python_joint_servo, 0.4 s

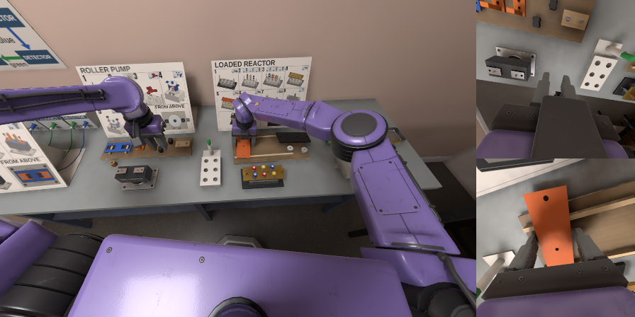R joints 95 1 63 62 84 82 28, 562 20 32, 0 0 -100, 8 -100 0, 72. L joints 159 55 17 121 -42 -80 69, 425 308 161, 0 0 -100, 15 -99 0, 25. Torso joints 780. Base. Head 5 59. Camera 118 6 620, 52 5 -85, 9 -100 0
right.servo_j([1.661, 0.023, 1.106, 1.074, 1.472, 1.439, 0.483])
right.gripper.move(0.072)
left.servo_j([2.769, 0.952, 0.294, 2.107, -0.727, -1.391, 1.204])
left.gripper.move(0.025)
torso.move(0.780)
base.move(0.000, 0.000, 0.000)
head.move(0.088, 1.023)

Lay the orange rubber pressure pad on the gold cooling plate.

right.servo_j([1.668, 0.023, 1.108, 1.075, 1.474, 1.446, 0.479])
right.gripper.move(0.051)
